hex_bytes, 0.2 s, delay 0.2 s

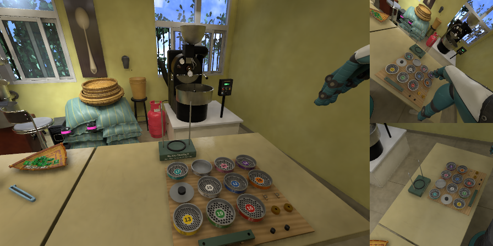R 288 87 240, 0 100 0, -28 0 96, 96, tips 15 -12 123, 21 106 124, 4 106 125, -13 107 122, -28 104 102. Base. Head -16 22. Camera 611, 1 43 90, 100 -2 0

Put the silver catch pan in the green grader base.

8088027FF80080080000080080080080080080080080080080080080080080080082A690986800800
